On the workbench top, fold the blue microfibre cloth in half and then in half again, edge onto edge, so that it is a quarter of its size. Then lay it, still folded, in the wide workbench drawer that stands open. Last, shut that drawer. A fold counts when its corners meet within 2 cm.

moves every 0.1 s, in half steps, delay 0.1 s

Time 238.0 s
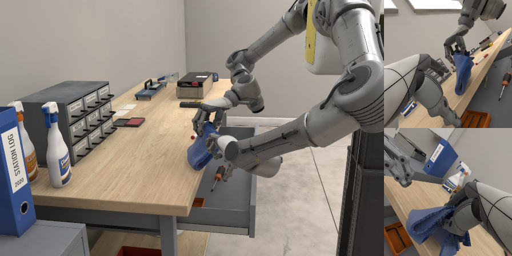C519 R505605555463592485416460462007t517539634i526562635m506562635r489546561e547560660 L516617515466574558537567436104t509510633i526388635m507387635r489456571e577543413

R516464462503460497500t501509497e461440504
R517468460502460495500t501510497m500495498
R517470460504460494500t501510497i498493498m500495498
R519472459504462494500t501511497
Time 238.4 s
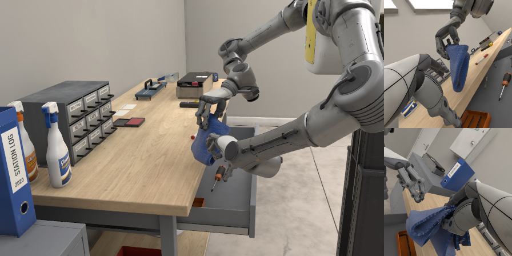C519 R509598545472593478432464436006t517539634i526562635m507561635r489546560e539548660 L516617515466574558537567436104t509510633i526388635m507387635r489456571e577543413

R521476458504462494500t501510497
R520482456504460494500t501509497i499494498e459436475
R519490454504460494500t500508498i499495498m500496499e458434467
R519498454506460493500t500506498m500497499e461442459
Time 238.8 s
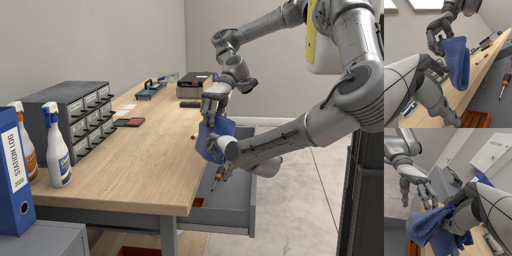C519 R513594536481595475449469420006t517539634i525561636m507561635r489546560e531535655 L516617515466574558537567436104t509510633i526388635m507387635r489456571e577543413

R520504452507460495500t500506498r500500501e465452451
R519510453505462496500t500505499i500496499m500498499e467456446
R518512457502468495500t500505499r500499502
R517510466502474495500t500506499
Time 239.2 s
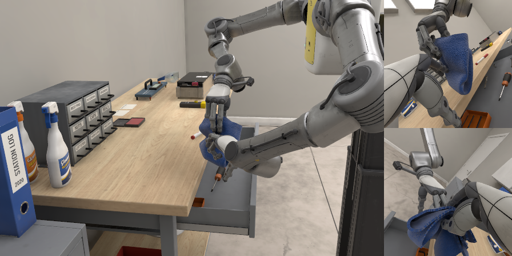C519 R517596526490596475472474408007t516538634i526562636m507561635r489546561e524526644 L516617514466574558537567436104t509510633i526388635m507387635r489456571e578543413

R514508474503480497500
R509506484501486497500t500505499r500500501
Rt500504499i499497499m500499500r500500502
R502502499500498500500r500499503 Lm501499500
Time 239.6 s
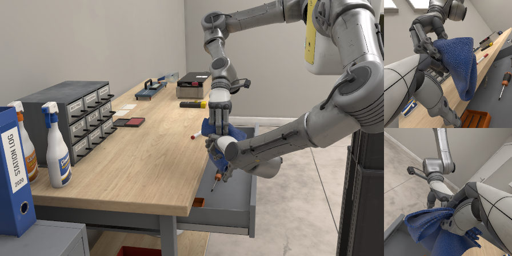C519 R519598521496597476484476404007t516537635i526561636m507560635r489545563e522523639 L516617514467574558538567436104t509510633i526389635m506388635r489456571e577543413

Rt500503499r500499503 Li499498499
Rm500501500r500499503 Lm501498500
Rr500499503 Li500496499
Ri500498500
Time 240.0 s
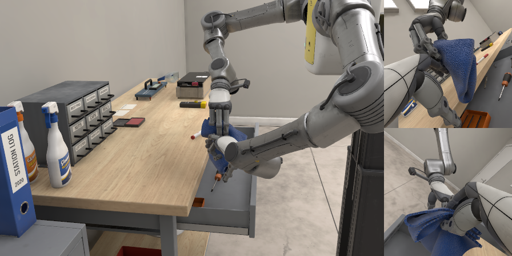C519 R519598521496597476484476404008t516535635i525561635m507559634r489544566e522522639 L516618514467574558538567436104t509510633i525391636m506387635r489456571e577543413

Rr500500502 Li501495498
Lm502499500
hold
Li501495498
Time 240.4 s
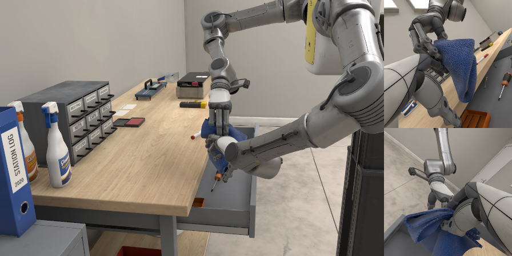C519 R519598521496597476484476404008t516535635i526560636m507559634r489544569e522522639 L516618514467574558538567436104t509510633i525390635m507386636r489456571e578543413

Lm500500499
Li501496499m500501499
Rt501504499r500500501 Li501498499
Li501499500
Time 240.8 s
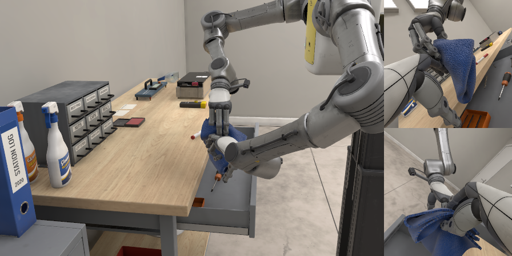C519 R519598521496597476484476404008t516535635i526560636m507559634r489544569e522522639 L516618514467574558538567436104t509510633i525389635m507387635r489456571e578543413

Li501500500
Li501501500m500499500
Li501500500
Li501499500m500499500
